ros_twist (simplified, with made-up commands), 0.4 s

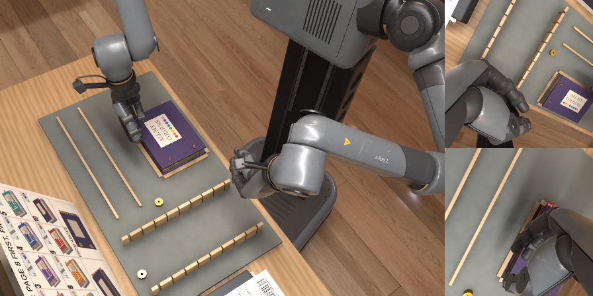R 461 -187 109, 26 69 -67, -39 -56 -73, 31, tips 17 23 124, 26 71 125, 6 71 125, -13 40 66. L 432 85 257, -50 -79 -36, -34 -20 92, 5, tips 17 -36 124, 24 -58 124, 6 -58 124, -14 -58 121. Camera 903 357 1091, -47 -31 -83, -63 77 6

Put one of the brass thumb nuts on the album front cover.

right_twist: {linear: {x: -0.007, y: 0.022, z: 0.000}, angular: {x: 0.09, y: -0.37, z: 0.48}}
right_gripper: {position: 0.031}
right_thumb: {thumb_x: 0.000, thumb_y: 0.000, thumb_z: 0.000}
right_index: {index_x: 0.000, index_y: 0.000, index_z: 0.000}
right_middle: {middle_x: 0.000, middle_y: 0.000, middle_z: 0.000}
right_ring: {ring_x: 0.000, ring_y: 0.000, ring_z: 0.000}
left_twist: {linear: {x: 0.000, y: 0.000, z: 0.000}, angular: {x: 0.00, y: 0.00, z: 0.00}}
left_gripper: {position: 0.005}
left_thumb: {thumb_x: 0.000, thumb_y: 0.000, thumb_z: 0.000}
left_index: {index_x: 0.000, index_y: 0.000, index_z: 0.000}
left_middle: {middle_x: 0.000, middle_y: 0.000, middle_z: 0.000}
left_ring: {ring_x: 0.000, ring_y: 0.000, ring_z: 0.000}
